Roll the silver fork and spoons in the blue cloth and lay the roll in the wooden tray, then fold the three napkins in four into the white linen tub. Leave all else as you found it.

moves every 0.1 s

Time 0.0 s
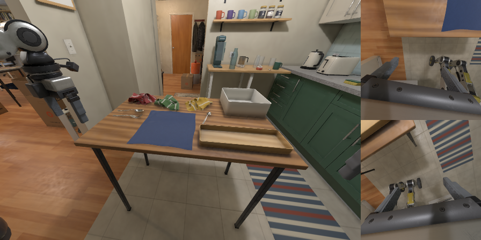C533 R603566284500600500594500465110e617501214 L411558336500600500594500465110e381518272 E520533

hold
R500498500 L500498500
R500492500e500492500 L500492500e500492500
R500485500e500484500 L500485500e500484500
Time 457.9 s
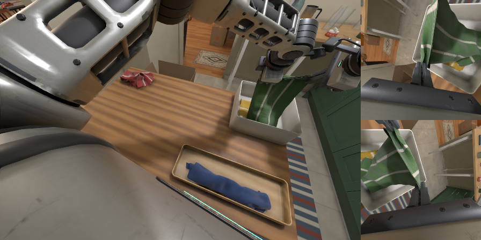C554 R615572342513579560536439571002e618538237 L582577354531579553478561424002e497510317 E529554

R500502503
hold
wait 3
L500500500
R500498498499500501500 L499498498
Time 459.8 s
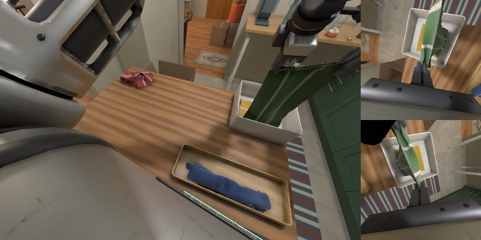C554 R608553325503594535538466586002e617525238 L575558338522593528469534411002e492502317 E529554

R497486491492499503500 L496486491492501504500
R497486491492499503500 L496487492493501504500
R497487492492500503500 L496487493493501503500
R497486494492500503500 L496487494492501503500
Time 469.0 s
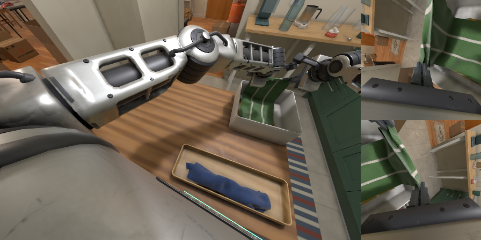C554 R623588363518572567533431565002e607544254 L589594374532572561480568430002e507537312 E529554

L499503499
hold
L499500501
hold
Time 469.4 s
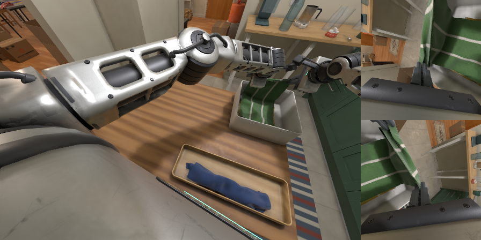C554 R623589362518572567533431565002e607544253 L589594373532573561480568429002e507537312 E529554

hold
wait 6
R499503495496500501500 L499503498499500500500
R498505489493500502500 L498505495498501501500
R497506487493500502500 L497506493497501501500
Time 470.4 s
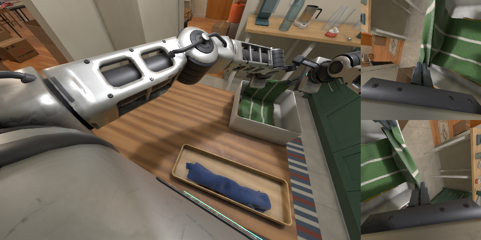C554 R622590360517576563534435568002e607544253 L588595372532574559479566428002e506537312 E529554

R496506487493499503500 L496506492496501501500
R496507486492499503500 L496507493496500502500
R496508486492499503500 L496507492496500502500
R497509486491500503500 L496508491495501502500
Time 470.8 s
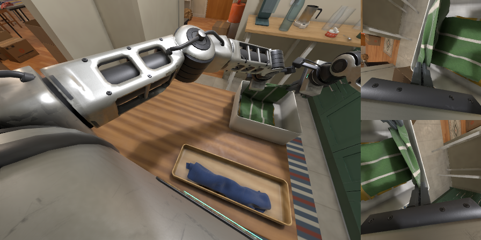C554 R620593355513583555536445575002e608544253 L587598369531578554477562425002e505537314 E529554

R496509486491499503500 L496508491495501502500
R495509486491499504500 L495510491494501503500
R495511485490499504500 L495510490494501503500
R495512485490499504500 L495511490493500503500
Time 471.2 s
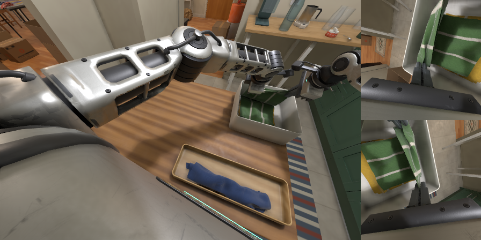C554 R618597349507590543538458582002e607544254 L585602364529583547474554420002e504537315 E529554

R495512484491499504500 L494511489493500503500
R495513484491499503500 L495512488494501503500
R495513485491499503500 L494511490495501503500
R497509490494499502500 L496508494496500502500
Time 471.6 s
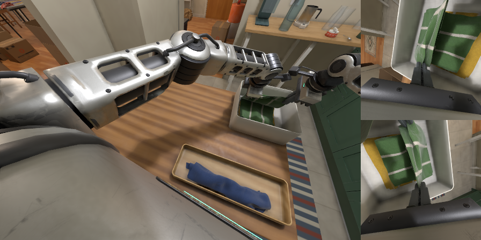C554 R616602343502595531538471588002e607545254 L583606360526589539471545416002e504539315 E529554

hold
L499501500500500500500
hold
hold
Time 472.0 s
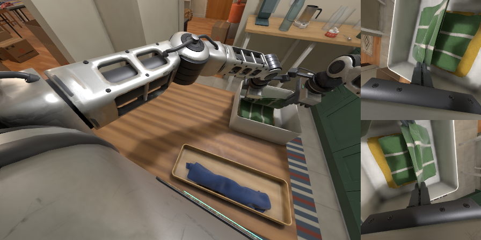C554 R615603342501596529538473588002e606545254 L583607359525589537471543415002e503539315 E529554

R500506496498500501500 L498504499499500501500
R499512493496500502500 L497508496497500502500
R498515491495500502500e498502502 L497510494496500502500
R498514491495500501500 L497510494495501502500
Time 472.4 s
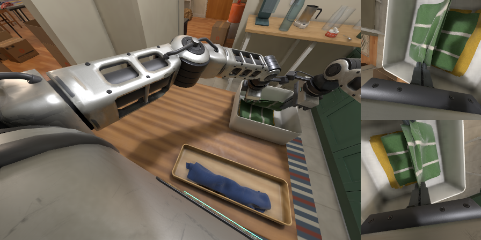C554 R614607340499597525539478590002e606546255 L582610357524591533470539413002e504541314 E529554

R497514491495500501500 L497509494495501502500
R497515491495499502500 L497509495496500502500
R497515491495499502500 L497510495496500502500
R497514491495500502500 L498510494496500502500
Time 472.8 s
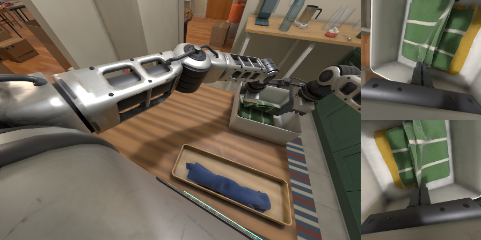C554 R613613336496598518538485591002e604548256 L581614354521594526468532411002e505544313 E529554

R497514491495500502500 L498509494496501502500
R498514492495499502500 L498509495496501502500
R498509495 L498505497497500502500
L499502499
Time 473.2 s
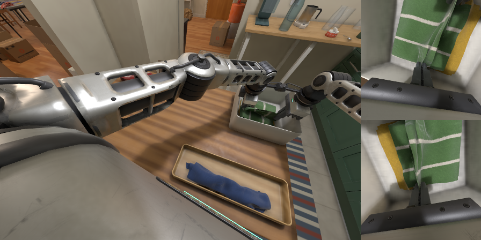C554 R612618333493599512538492592002e603550257 L580617352519596521467526409002e507547309 E529554

hold
hold
hold
R499500496500500500515 L499499498500500500514
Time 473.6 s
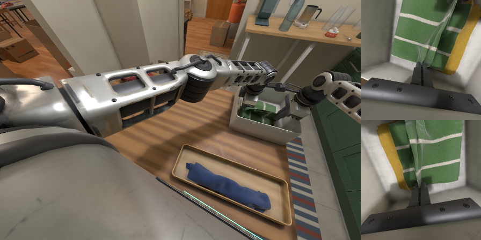C554 R612618333493599512538491592002e603550257 L580617352519596521467526409002e508547309 E529554

R498500492500500500510 L497498495499500500518
R496499491 L497498493
R496498491 L498498492499500500510e494493509
R496498492 L498496493499500500500e496490507
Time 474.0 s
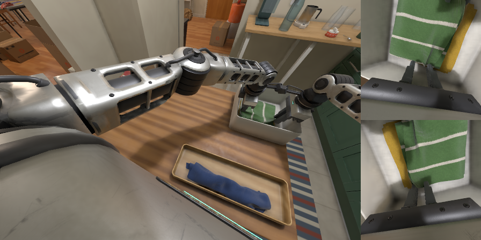C554 R611617330493599512538491592017e607551252 L579617350519596520467525409030e505545313 E529554

R497498492499500500508 L498495494499501501510e496493505
R497497493 L498494496e498494504
R497495494500500500500 L499493495498500500500e497496505
R498484494 L500485495497500500500e497492505
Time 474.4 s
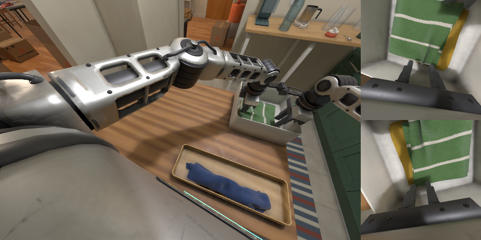C554 R609616326494599512538492592025e609550249 L579614347518597518466523409040e503542315 E529554

R497474493 L500477495497500501500e497488504
R498464495 L500467497497500501500e498482504
R498460496e507479495 L500464497497501501500e499479503
R499461499500500499500 L499465498
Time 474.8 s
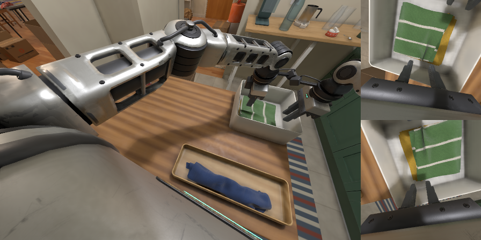C554 R608601324494599512538491592025e613543246 L579601346517598514465519408040e502534317 E529554

R500465501501500499500 L499467499500500500500
R501468504502500499500 L500469500501499500500
R502469506502500500500 L500469500
R503470508502500500500 L500470499501500500500
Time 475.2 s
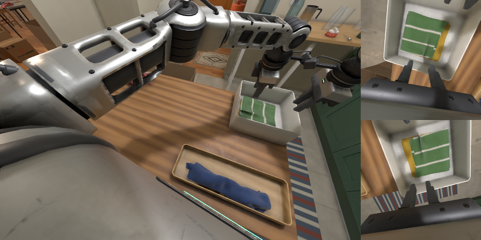C554 R609587326495599514538489592025e614537246 L578587346517598514466519408040e500527318 E529554

R503473509502500499500 L500472500502500499500
R502483506 L500483500
hold
hold
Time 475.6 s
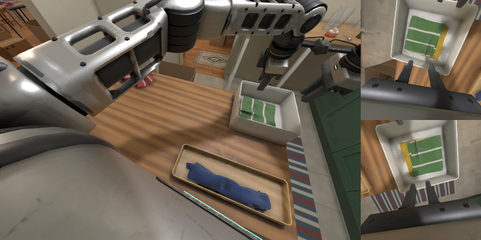C554 R610580328496599516538487592025e613534247 L578580345518597516466521408040e499523319 E529554

hold
L481500505500493499500e481490513
L463500510500486498500
L454500513500483498500
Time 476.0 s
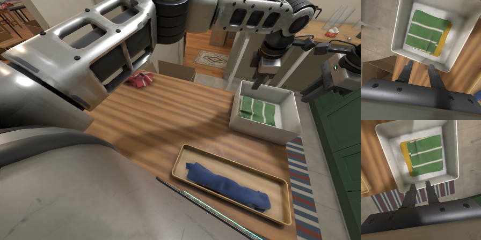C554 R610580328496599516538487592025e613534247 L571580348517597518476522406040e491520324 E529554

L454501511499483498500
L455501511499483498500
L455501511500483498500e459489511
L454501511500483499500
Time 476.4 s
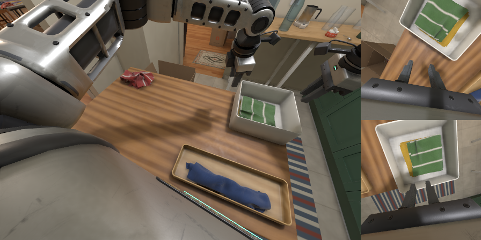C554 R610580328496599516538487592025e613534247 L551580353516596522501522403040e472516331 E529554

L455500511500484498500
L455501511499484498500
L455501511499483498500
L455501511500483499500e462495499
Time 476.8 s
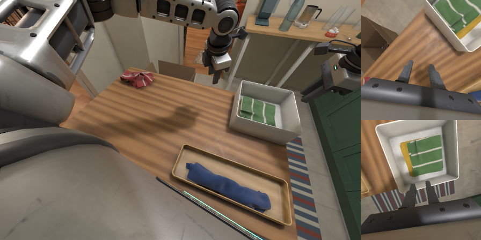C554 R610580328496599516538487592025e613534247 L532580357513596525526521406040e455514333 E529554

L455501511500483499500e463495497
L455501511500483498500
L455501511500483498500
L455501511499484498500
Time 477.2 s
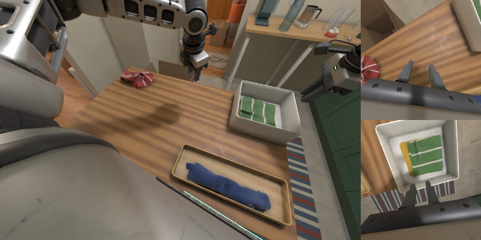C554 R610580328496599516538487592025e613534247 L512581362509595528550520416040e438514331 E529554

L455500511499484498500
L454501511500483499500e466502489
L454501511500483499500e469502488
L456501511500483498500
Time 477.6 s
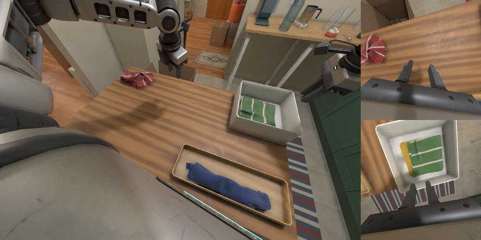C554 R610580328496599516538487592025e613534247 L492581367505595530569518430040e423515327 E529554

L455501510500483498500
L455501510500483498500
L455501511500483498500
L455501511500484498500
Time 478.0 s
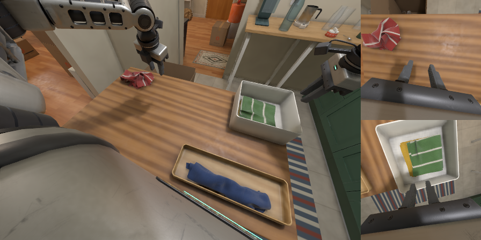C554 R610580328496599516538487592025e613534247 L473581372501595530585515450040e410520320 E529554

L454500511500484499500
L455501510500483499500e480507484
L455501510500483498500e482506484
L455500511500483498500
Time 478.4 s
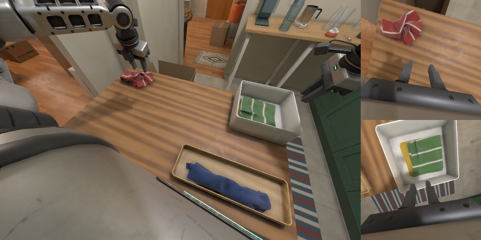C554 R610580328496599516538487592025e613534247 L453582376496595530595512473040e401524313 E529554

L458501510500484498500
L474501506500490499500
L491500502
L500499500
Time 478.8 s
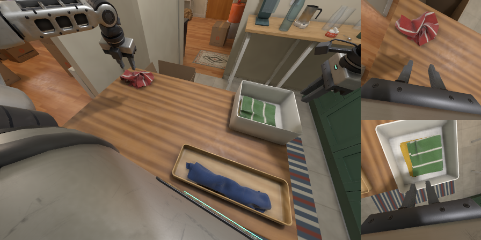C554 R610580328496599516538487592025e613534247 L442582379493596528599510488040e397526310 E529554

hold
L500500501500501501500
L498500504500507503500
L496500506500513505505
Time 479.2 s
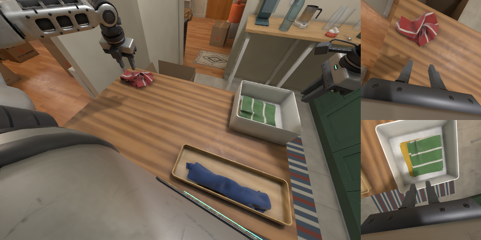C554 R610580328496599516538487592025e613534247 L441582379492595529598513484040e397526310 E529554

L494500508499516506500
L494501508499517507500
L495501508500517507500
L495501508500517506500
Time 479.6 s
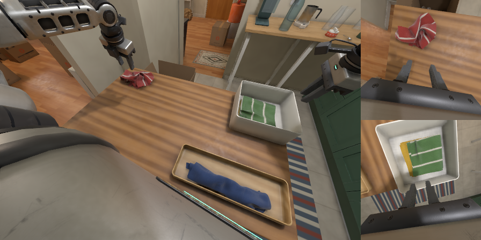C554 R610580328496599516538487592025e613534247 L439582383491595530589521460045e398526311 E529554

L494500508499516506500
L494501508499516506500
L495501508500517507500
L494501508500517507504
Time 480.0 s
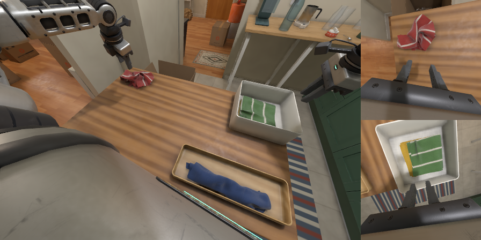C554 R610580328496599516538487592025e613534247 L437582386489594532574529439045e399526312 E529554

L494501508500516506500
L495502509500516506500
L495502509499516507500e502496501
L495501508499516507500e503497503
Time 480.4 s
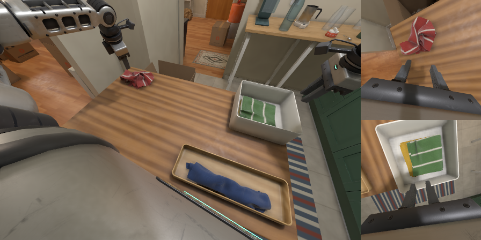C554 R610580328496599516538487592025e613534247 L434583390488593534554534423049e400525313 E529554

L495501508500517506500
L494502508500517506500
L494502509500516506500
L496502508499516507500
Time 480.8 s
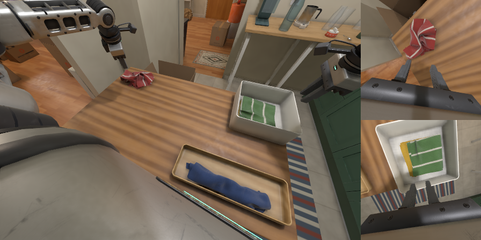C554 R610580328496599516538487592025e613534247 L432584394489593536530538412049e400526313 E529554

L495502508499516507500
L495502508500517506505
L495502508500517507500
L495503508499516508500
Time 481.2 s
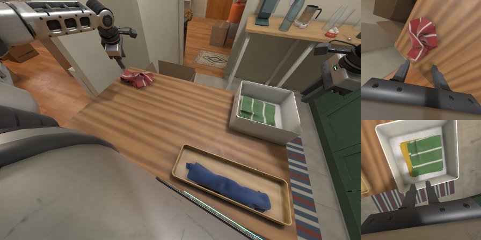C554 R610580328496599516538487592025e613534247 L430585397488592538503539408054e401526314 E529554

L495503509499516509500
L494504509499517509500
L494505508499517509500
L495506508499517508500
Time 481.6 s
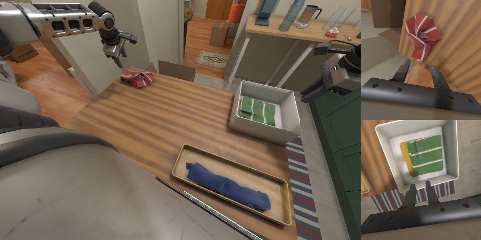C554 R610580328496599516538487592025e613534247 L427587401486591540475536410054e403526315 E529554

L495506508499517508500
L495506508499517509504
L494507508499516509500
L495507509499516509500
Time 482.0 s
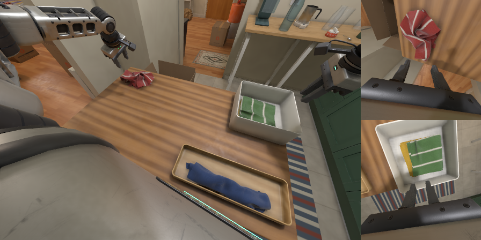C554 R610580328496599516538487592025e613534247 L425590404485590542449529419054e404526317 E529554

L495507509498517509500
L495508509498517508500
L495508508499517508500
L495509508499517509500
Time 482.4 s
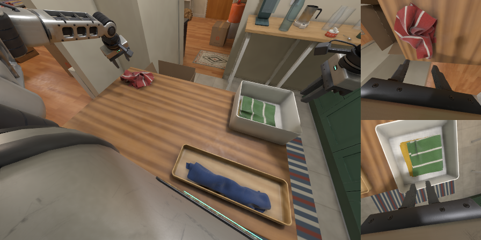C554 R610580328496599516538487592025e613534247 L423593408484589544427519434058e406527319 E529554

L495509508499517509500
L495510508499516508500
L494509509499516508500
L495508508499516508505
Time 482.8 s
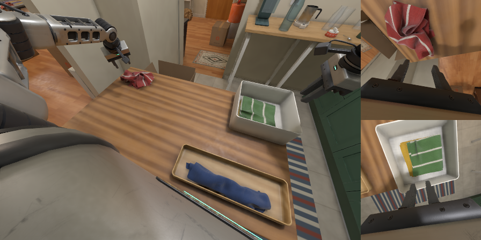C554 R610580328496599516538487592025e613534247 L421597412484587546411508455058e408529320 E529554

L498505505500510505500
hold
L500500500500500500497
hold
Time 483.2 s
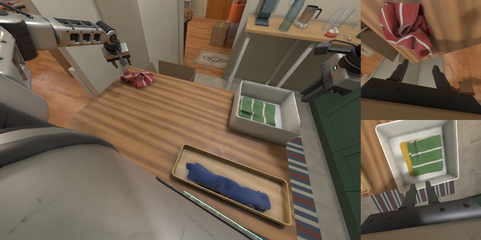C554 R610580328496599516538487592025e613534247 L420598413484587547407504463060e409530321 E529554

hold
hold
L496503504501504501500
L492506508501507501496
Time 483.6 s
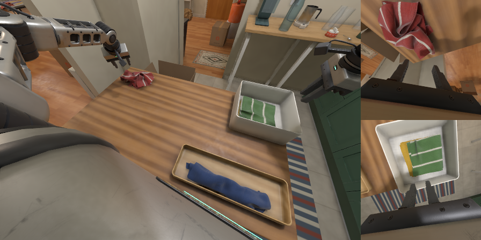C554 R610580328496599516538487592025e613534247 L419599414485586548406503466056e409530321 E529554

L491508510501508501500
L492507510501509501500
L493507508501509502500
L494508508502509502496
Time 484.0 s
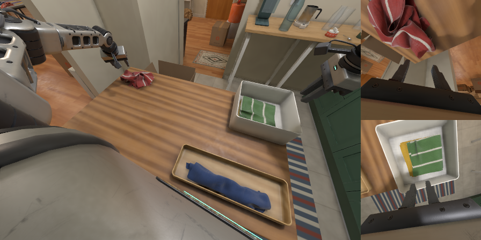C554 R610580328496599516538487592025e613534247 L416603418490585551402501479052e411533322 E529554

L495509507502509501500
L496509506501508501500
L497509505501508501500
L498509505502508501500
